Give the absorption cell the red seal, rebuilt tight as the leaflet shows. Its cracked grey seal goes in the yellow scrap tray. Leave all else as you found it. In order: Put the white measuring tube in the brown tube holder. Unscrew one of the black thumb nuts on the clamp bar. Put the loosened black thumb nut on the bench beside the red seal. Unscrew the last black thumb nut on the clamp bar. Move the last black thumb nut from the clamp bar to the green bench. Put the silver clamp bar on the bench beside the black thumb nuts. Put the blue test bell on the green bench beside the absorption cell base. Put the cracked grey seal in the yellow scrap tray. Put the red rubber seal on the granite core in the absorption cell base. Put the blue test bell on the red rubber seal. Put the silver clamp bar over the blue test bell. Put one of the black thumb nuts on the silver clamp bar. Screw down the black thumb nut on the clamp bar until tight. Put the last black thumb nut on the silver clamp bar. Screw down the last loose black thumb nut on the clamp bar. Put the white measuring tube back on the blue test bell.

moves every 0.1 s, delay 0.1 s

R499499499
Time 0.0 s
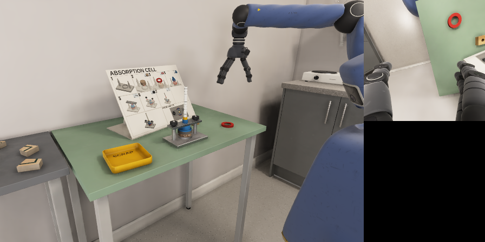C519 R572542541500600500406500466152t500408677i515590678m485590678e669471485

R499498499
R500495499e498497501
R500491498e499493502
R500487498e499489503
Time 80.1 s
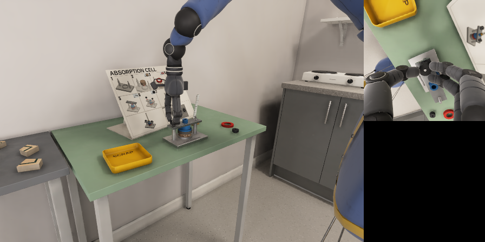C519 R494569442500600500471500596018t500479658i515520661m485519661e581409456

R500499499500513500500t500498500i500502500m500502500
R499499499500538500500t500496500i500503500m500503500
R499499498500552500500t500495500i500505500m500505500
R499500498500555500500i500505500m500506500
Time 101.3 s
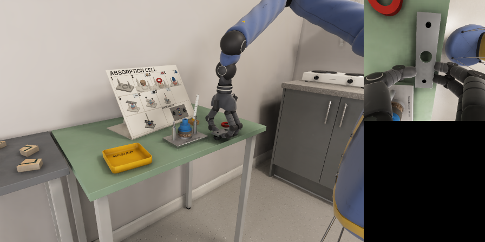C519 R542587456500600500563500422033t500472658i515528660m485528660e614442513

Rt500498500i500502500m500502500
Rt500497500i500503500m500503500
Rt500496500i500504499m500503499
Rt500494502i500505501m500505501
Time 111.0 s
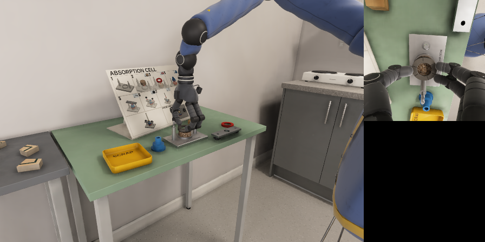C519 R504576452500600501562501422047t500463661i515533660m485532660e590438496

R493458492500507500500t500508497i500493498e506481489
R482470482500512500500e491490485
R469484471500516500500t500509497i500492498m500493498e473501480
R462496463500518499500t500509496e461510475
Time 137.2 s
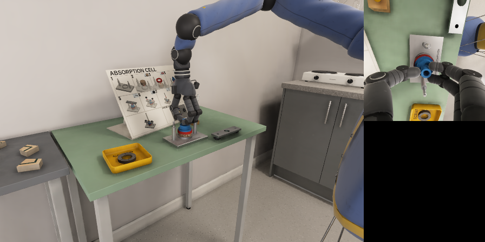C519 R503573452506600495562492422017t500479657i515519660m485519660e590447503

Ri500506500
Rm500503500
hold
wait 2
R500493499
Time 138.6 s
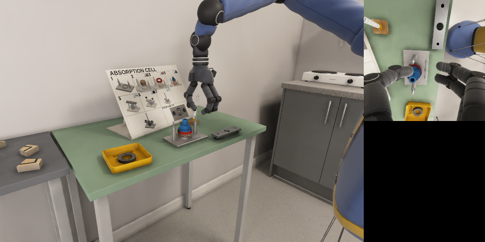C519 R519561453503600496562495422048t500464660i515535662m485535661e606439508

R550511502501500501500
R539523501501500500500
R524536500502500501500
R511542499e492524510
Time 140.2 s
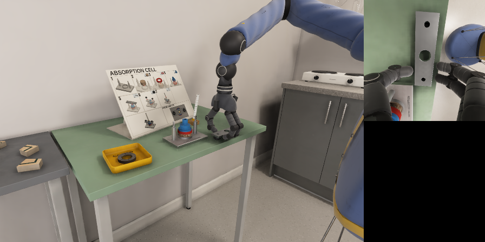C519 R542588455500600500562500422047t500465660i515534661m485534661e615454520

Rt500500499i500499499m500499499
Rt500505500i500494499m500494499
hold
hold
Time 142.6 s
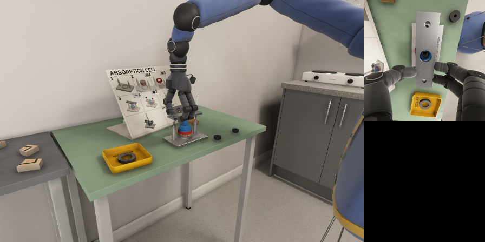C519 R497567446500600500562499422033t500472657i515528660m485528659e587443497

hold
hold
R500501499501500499500
R500503499501501498500
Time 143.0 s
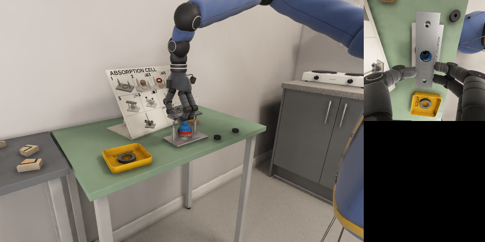C519 R497567446500600500562500422033t500472657i515528660m485528659e587443498

R499503499501501498500
R499503499501501498500
R500503499501500498500
R500503498
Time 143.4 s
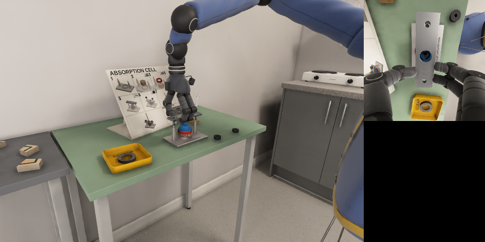C519 R497568446502600501561499421033t500472657i515528660m485528659e584444496

R500502498
R500501498
R500501498
R499501498
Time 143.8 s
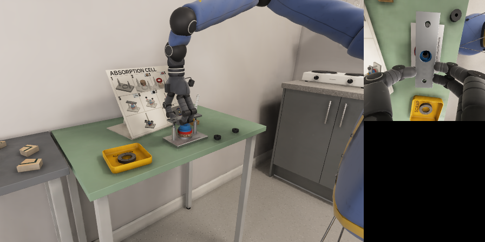C519 R497570446503600501562499421033t500472657i515528660m485528659e583445496

R499502499
R500502499
R500503498
R500504498
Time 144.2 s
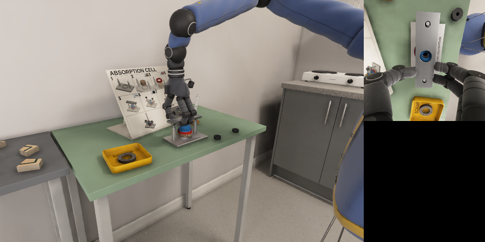C519 R497571446503600501562499421033t500472657i515528660m485528659e583445496

R500504499
R500504499
R500505499
R500505499
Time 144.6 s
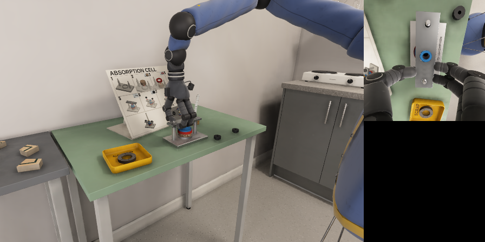C519 R497574446503600501562499421033t500472657i515528660m485528659e582447496

R500498499t500520490i500481491m500482493
hold
R500499499
hold
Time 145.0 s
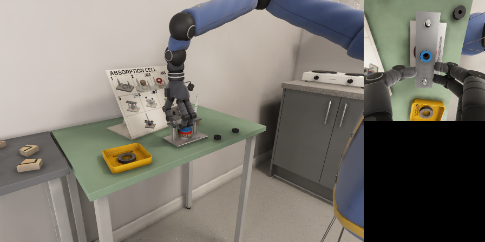C519 R497574446503600501562499421033t500472657i515528660m485528659e582447496

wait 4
R501499499
hold
hold
R500499499
R500499498
hold
hold
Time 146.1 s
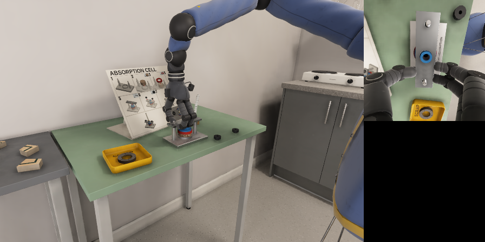C519 R497574446503600501562499421033t500472657i515528660m485528659e582448497

R501500499
R500502499
R500503499
R500503498
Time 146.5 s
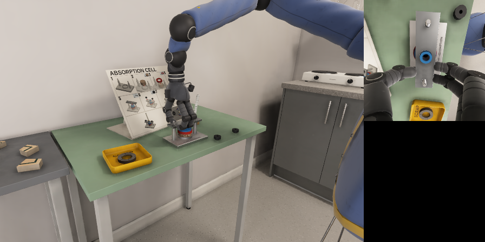C519 R497575446503600501562499421033t500472657i515528660m485528659e582448497

R500501498
hold
R500500499
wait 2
R500499499
hold
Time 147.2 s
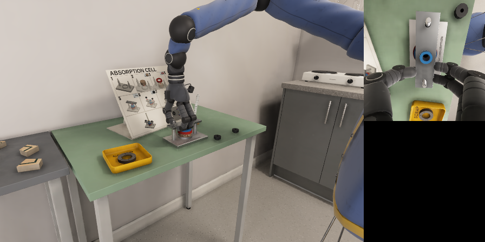C519 R497576446503600501562499421033t500472657i515528660m485528659e581449497

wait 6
Rt500514494i500486494m500487495
Rt500504499i500496499m500496499
Rt500499500i500501500m500501500
R501500499t500498500i500502500m500502500
Rt500497500i500503500m500503500
Rt500496500i500504500m500504500
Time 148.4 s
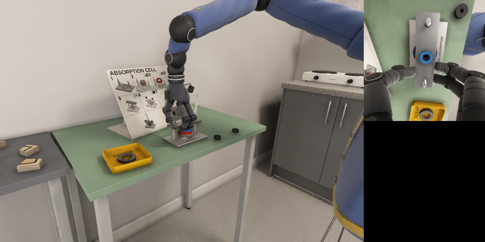C519 R497576446503600501562499421037t500470658i515530660m485530660e581449497

Rt500493502i500506502m500506503
Rt500494503
Rm500502502
hold
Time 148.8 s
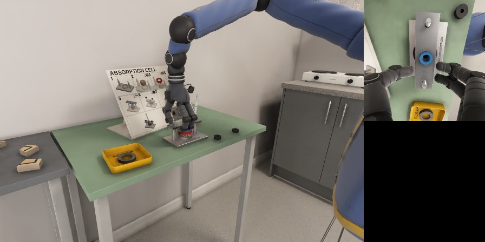C519 R497576446503600501562499421049t500464659i515535662m485536662e581449497

R500496499
R500486499
R500474499
R502463499500501500500
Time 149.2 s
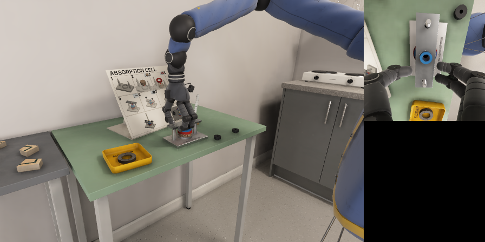C519 R497574446504600501562499421051t500462661i515536662m485536662e582448497

R507461499500503500500t500506498i500495498m500495498
R520471502500504501500e523484507
R534484505500505501500m500496498
R547494508500506500500i500496499m500496499
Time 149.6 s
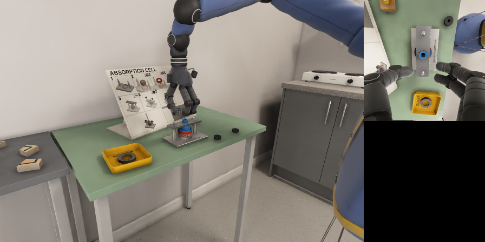C519 R500560447502600501559499419044t500466659i515533661m485533661e589440497

R554498508500507500500t500502500
R555500507500507500500t500504499i500498499m500498499e543502526
R553503506500507500500t500501500i500499500e542503524
R545512505499506500500t500504498i500497499m500497499e533510522
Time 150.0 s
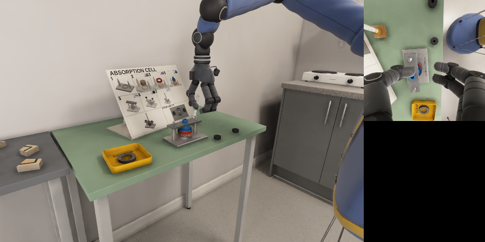C519 R522559450501600501551500414037t500469659i515529660m485529660e607439508

R535524505499506500500t500506497i500494498m500494498e522518520
R520538503500506500500t500508497i500493498m500493498e505526517
R509545500500506500500t500497501i500502501m500502501e492530512
R502541497i500504502
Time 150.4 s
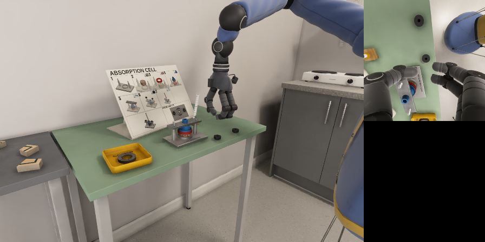C519 R536569453500600501543501410026t500475656i515525658m485524658e616445516

R501530497
R501514497t500498501
R501503498
hold
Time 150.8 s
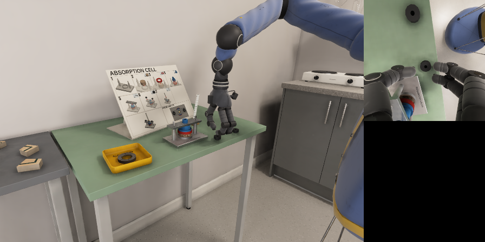C519 R537582452500600500540500408036t500470658i515528660m485528660e612454518

hold
R499499499
hold
R499499499
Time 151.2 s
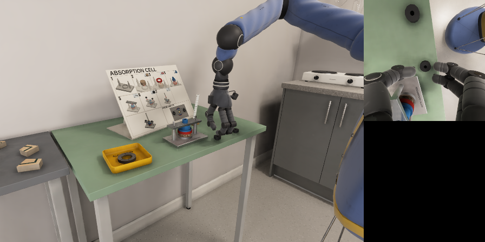C519 R537582452500600500540500408036t500470658i515528660m485528660e612454518

hold
hold
R500500498
R500505499
R500511499
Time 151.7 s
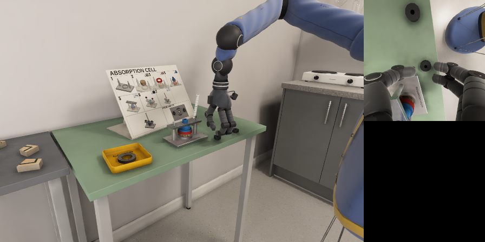C519 R537583452500600500540500408036t500470658i515528660m485528660e611454518

R500513499
R500510498
R500505498
R500501498
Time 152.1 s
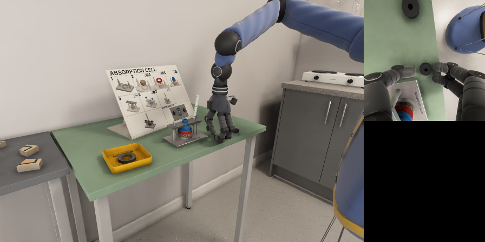C519 R537588452500600500540500409036t500470658i515528660m485528660e610457519

hold
Rt500505500i500496500m500496500
Rt500512500i500488500m500488500
R500500499
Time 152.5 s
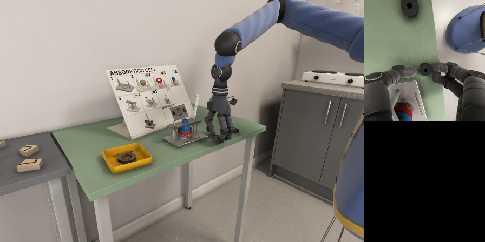C519 R537588452500600500540500408032t500473658i515527660m485527660e609458519

Rt500501499i500499499m500499499
Rt500506496i500495496m500496497
Rt500514490i500488492m500490493
Rt500516492i500487494m500488494
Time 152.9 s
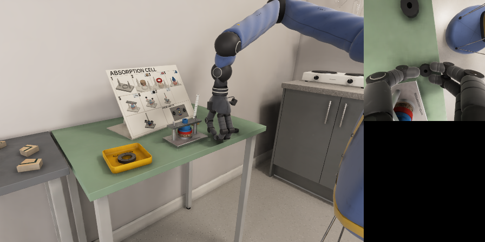C519 R537588452500600500540500408018t500480657i515521659m485520659e609458519

Rt500513494m500488495
hold
R500500499t500513493
hold
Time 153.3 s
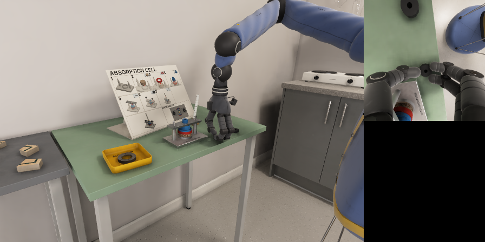C519 R537588452500600500540500408017t500480657i515521659m485520659e609458519

Rt500514492i500486493m500487493
Rt500516491i500484493m500485493
R500498499t500519489i500482491m500483491
R500487499e505491498
R500474499t500518489i500483491e510483497
